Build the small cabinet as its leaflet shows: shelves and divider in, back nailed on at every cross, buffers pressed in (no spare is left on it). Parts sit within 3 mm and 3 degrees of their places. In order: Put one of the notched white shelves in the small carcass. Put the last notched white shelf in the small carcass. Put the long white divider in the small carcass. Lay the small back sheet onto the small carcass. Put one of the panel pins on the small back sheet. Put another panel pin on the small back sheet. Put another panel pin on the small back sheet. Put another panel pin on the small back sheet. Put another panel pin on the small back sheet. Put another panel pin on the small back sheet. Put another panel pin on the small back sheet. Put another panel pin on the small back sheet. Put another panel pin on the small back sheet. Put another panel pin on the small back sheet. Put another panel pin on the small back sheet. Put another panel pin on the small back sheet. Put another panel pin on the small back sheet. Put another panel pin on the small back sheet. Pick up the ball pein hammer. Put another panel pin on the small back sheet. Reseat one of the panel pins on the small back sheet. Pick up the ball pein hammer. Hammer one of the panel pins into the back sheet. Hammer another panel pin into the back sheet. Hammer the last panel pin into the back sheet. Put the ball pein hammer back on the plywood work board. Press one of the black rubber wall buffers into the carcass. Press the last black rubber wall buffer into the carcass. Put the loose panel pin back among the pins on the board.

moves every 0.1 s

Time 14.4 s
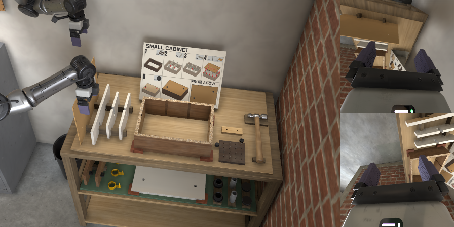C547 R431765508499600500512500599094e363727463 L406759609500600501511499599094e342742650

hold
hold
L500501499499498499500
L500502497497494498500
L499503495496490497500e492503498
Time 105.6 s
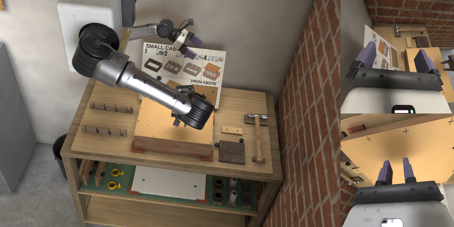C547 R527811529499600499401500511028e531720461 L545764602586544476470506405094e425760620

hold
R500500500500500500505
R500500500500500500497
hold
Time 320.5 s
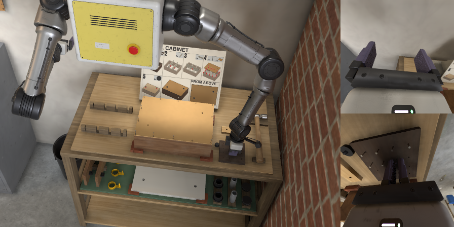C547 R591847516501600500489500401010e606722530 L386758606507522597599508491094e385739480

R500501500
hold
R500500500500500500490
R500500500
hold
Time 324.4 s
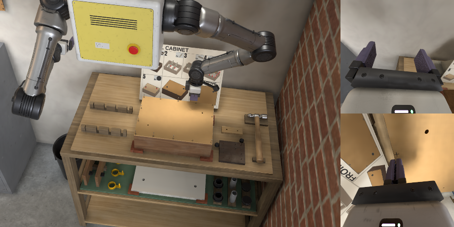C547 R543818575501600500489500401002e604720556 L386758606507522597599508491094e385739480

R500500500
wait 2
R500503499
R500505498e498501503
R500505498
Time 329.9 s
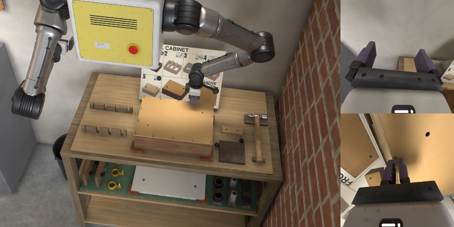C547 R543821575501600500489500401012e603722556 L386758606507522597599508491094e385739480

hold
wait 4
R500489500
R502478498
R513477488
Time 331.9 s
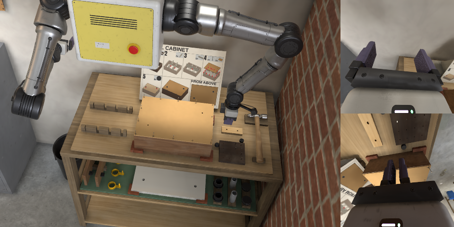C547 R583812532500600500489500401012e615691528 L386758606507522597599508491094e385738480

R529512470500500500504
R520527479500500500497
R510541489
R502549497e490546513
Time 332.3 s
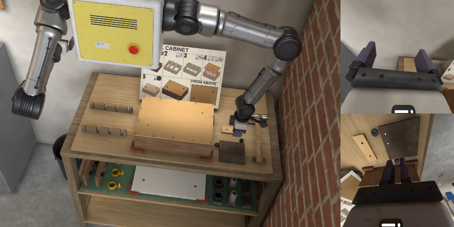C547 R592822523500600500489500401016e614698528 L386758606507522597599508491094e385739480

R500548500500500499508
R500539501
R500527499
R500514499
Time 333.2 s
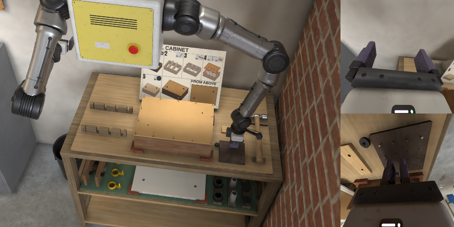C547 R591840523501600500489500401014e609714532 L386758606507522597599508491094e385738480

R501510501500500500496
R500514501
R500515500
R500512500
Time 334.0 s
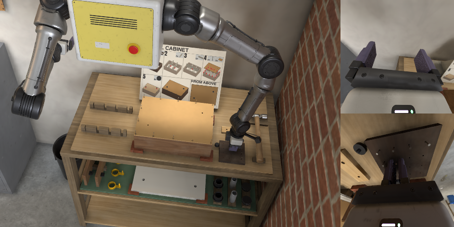C547 R592847523501600500489500401010e606721532 L386758606507522597599508491094e385738480

R500501500500500500490
hold
hold
hold
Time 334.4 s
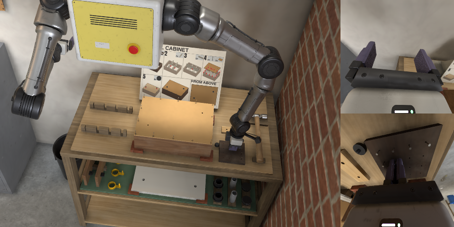C547 R592847523501600500489500401003e606721532 L386758606507522597599508491094e385738480

hold
hold
hold
hold
R500490500
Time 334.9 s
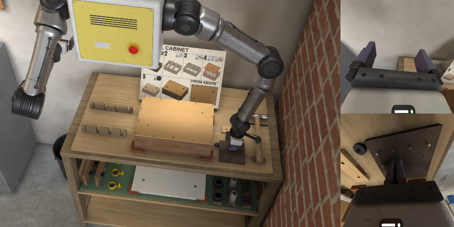C547 R592847523501600500489500401002e606721532 L386758606507522597599508491094e385738480

R500478500
R501465500
R501458500
R500455500
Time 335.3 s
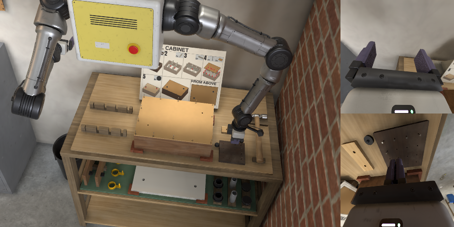C547 R592835523501600500489500401002e611710531 L386758606507522597599508491094e385738480

R500454500
R497455499
R493457498
R482465497
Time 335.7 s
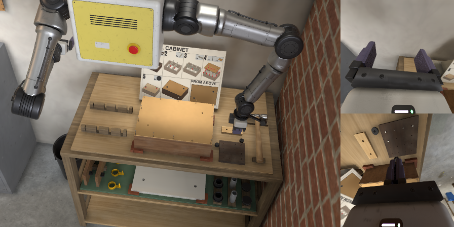C547 R591817523501600500489500401002e615693527 L386758606507522597599508491094e385738480

R471474495
R461486493
R457495492
R454501492
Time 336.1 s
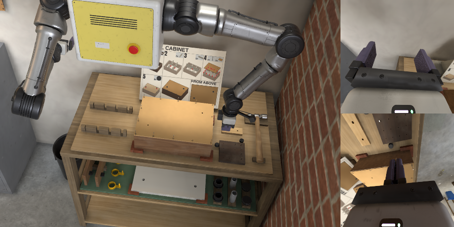C547 R574809520501600500489500401002e615691526 L386758606507522597599508491094e385738480

R453501492e495529509
R454500491
R455500492
R454501491
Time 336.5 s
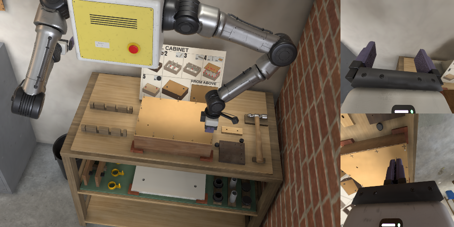C547 R555810517501600500489500401002e613704529 L386758606507522597599508491094e385738480

R454502492
R456508493e483544508
R461516493
R475520496
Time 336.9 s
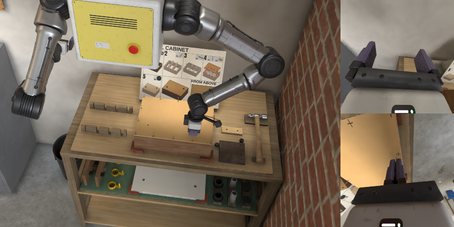C547 R538814514501600500489500401002e606721532 L386758606507522597599508492094e385738480

R490519498
R500512500
hold
hold
hold
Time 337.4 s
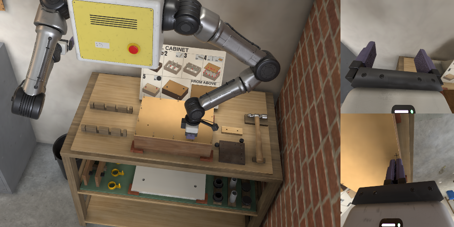C547 R537818514501600500489500401002e603726532 L386758606507522597599508491094e385738480

hold
R499502500
R498505499
R498505499
R499504500
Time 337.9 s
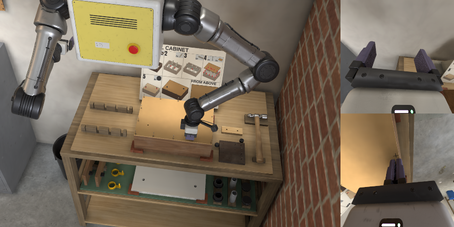C547 R537819514501600500489500401002e602727533 L386758606507522597599508491094e385738480

hold
hold
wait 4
R501500500
hold
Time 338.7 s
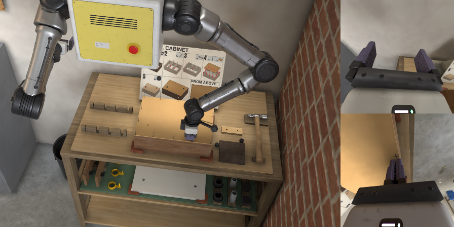C547 R537820514501600500489500401002e602728533 L386758606507522597599508491094e385738480

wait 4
R500501500
R500502500
R500502500
R500502500
R500503500
R500504500
hold
hold
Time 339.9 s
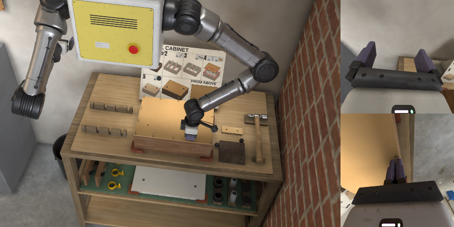C547 R537820514501600500489500401002e602728533 L386758606507522597599508491094e385738480

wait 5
R500504501
R500505501
hold
R501506501
R501507501
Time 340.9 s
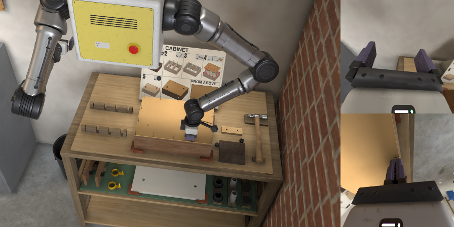C547 R537820514501600500489500401002e602728533 L386758606507522597599508491094e385738480

hold
R499507501
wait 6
R499505501
R499504501
R499503501
R499502500
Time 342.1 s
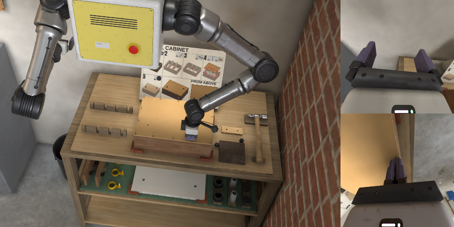C547 R538821514501600500489500401002e602728533 L386758606507522597599508491094e385738480

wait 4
R499501500500500501515
R499501500500500501510
hold
R499501500500500500500
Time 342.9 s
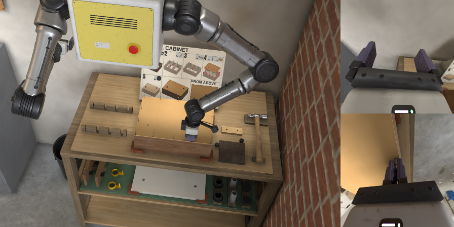C547 R538821514501600500489500401005e602728533 L386758606507522597599508491094e385738480

hold
hold
hold
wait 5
R500490500
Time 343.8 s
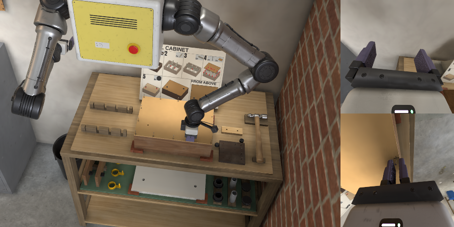C547 R537821514501600500489500401012e602728533 L386758606507522597599508491094e385738480

R502480501
R515477505
R530482509
R542491512
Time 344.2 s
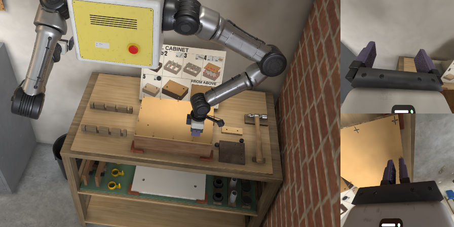C547 R545813516501600500489500401012e607718531 L386758606507522597599508491094e385738480

R546497514
R546500515
R546500515
R547501514
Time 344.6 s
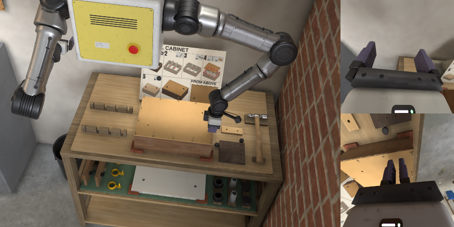C547 R564812522501600500489500401012e613703530 L386758606507522597599508491094e385738480

R547501514500500500504
R547500515
R546500514
R544505512
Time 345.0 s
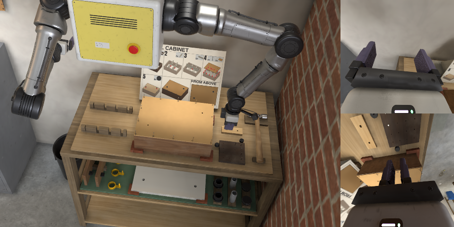C547 R583813527501600500489500401016e615692527 L386758606507522597599508491094e385738480

R538514511500500500497
R525528508
R513540504e494535516
R504547501
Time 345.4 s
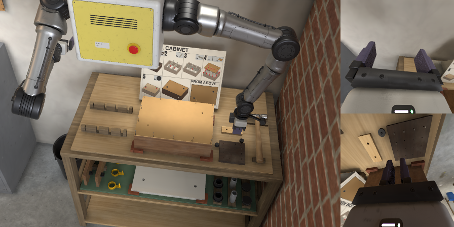C547 R593825530500600500489500401014e614698530 L386758606507522597599508491094e385738480

R501547502
R499538500
R498526499
R500513500
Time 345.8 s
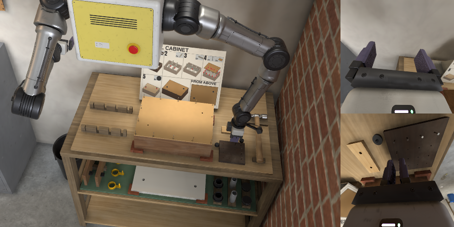C547 R592839530500600500489500401013e610713534 L386758606507522597599508492094e385738480

hold
R501500500500500499504
R500500500
R500500500500500500500
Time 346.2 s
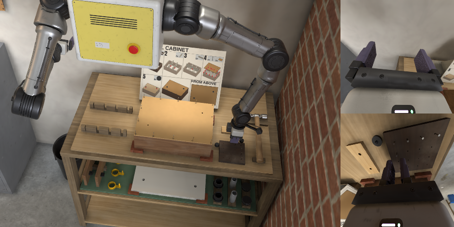C547 R592840530501600500489500401017e609714535 L386758606507522597599508491094e385738480

R500500500
R501500500500500500497
R500500500
hold
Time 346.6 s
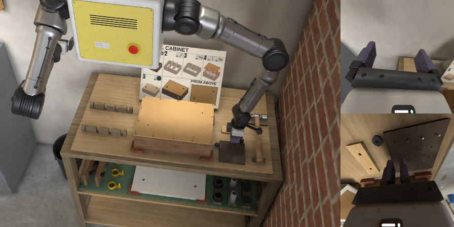C547 R593840530501600500489500401015e609714534 L386758606507522597599508491094e385738480

hold
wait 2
R499506499
R498511499500500500496
R498515499
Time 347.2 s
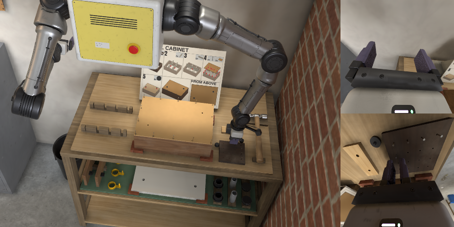C547 R592842530501600500489500401014e608716535 L386758606507522597599508491094e385738480

R499515500
R500512499
R500508500
R500505500
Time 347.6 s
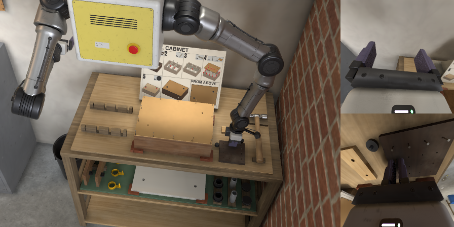C547 R592847530501600500489500401010e606720535 L386758606507522597599508491094e385738480

hold
hold
hold
R501500500500500500490
hold
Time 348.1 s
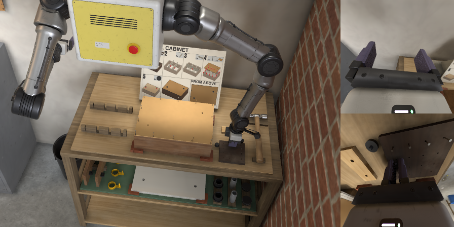C547 R592848530501600500489500401010e606721535 L386758606507522597599508491094e385738480

hold
hold
hold
hold
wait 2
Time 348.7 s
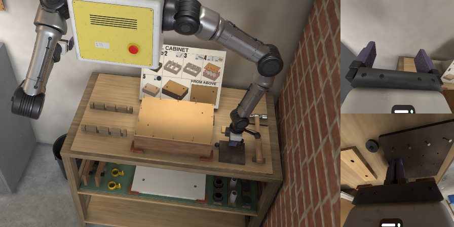C547 R592848530501600500489500401002e606721535 L386758606507522597599508491094e385738480

R500489500
R500476500
R501463500
R501456500
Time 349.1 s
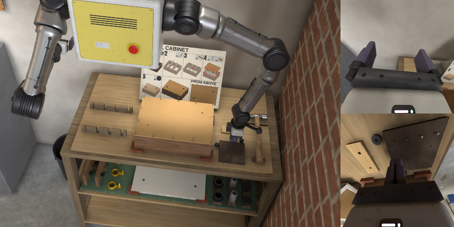C547 R592837530501600500489500401002e610713534 L386758606507522597599508491094e385738480

R501452499
R500451500
R497452504
R493455509
